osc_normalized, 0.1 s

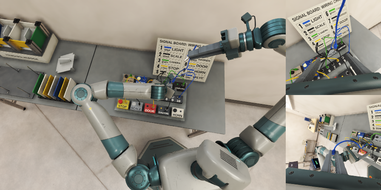R 482 -63 612, 25 78 -57, -9 -57 -82, 12. L 512 -17 256, 41 -39 -82, -70 -71 -1, 100. Base. Camera 152 202 1157, 34 -6 -94, -19 -98 0

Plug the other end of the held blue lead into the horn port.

[0.010, 0.038, -0.001, 0.016, -0.025, 0.001, 1.00, -0.001, -0.007, -0.002, -0.002, 0.000, -0.006, -0.56, 0.000, 0.000, 0.000]
